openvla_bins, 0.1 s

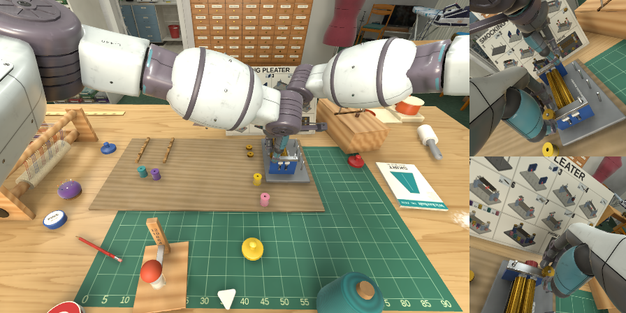R 208 -120 846, -1 75 66, 26 -63 73, 14, tips 16 40 152, 34 72 154, 9 76 154. L 132 -9 721, -1 75 66, 2 66 -75, 15, tips 24 -37 153, 34 -75 155, 9 -71 153. Base. Head 0 41. Camera 584, 0 -75 -66

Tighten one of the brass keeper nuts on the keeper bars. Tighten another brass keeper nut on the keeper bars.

128 128 128 128 142 141 1 129 128 129 128 128 128 128 128 128 127 128 128 128 138 138 0 129 126 127 128 128 128 128 128 128 128 128 128 128 128
